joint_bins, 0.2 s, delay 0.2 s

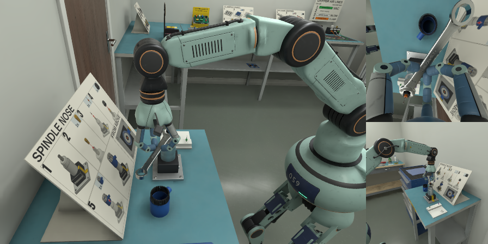R joints 10 39 55 4 79 28, 601 -90 148, -3 5 -100, 78 -62 -6, 10, tips 0 -24 133, 7 4 132, -6 4 132. Torso joints 254. Camera 735 379 553, -34 -77 -54, -93 37 7

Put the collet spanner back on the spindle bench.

126 129 127 128 128 129 0 128 128 128 128 128 128 128 128 128 128
